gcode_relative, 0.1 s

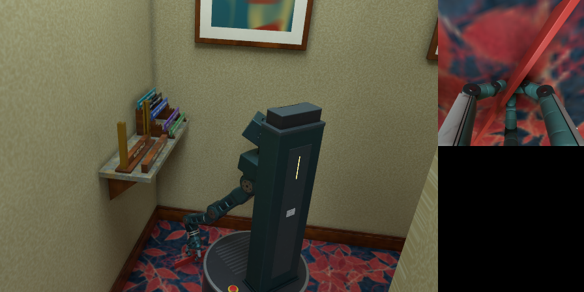R 410 123 19, 0 0 -100, 100 3 0, 8, tips 0 -17 151, 9 5 148, -8 5 148. Base. Camera -1030 933 1529, 76 -50 -42, -53 -85 5

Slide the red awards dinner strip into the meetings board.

G91 G1 X0.3 Y0.0 Z4.0 A0.0 B-0.7 C0.0 S12.2
M100 (thumb) 0.0 -0.9 0.1
M100 (middle) -1.4 0.2 -0.1
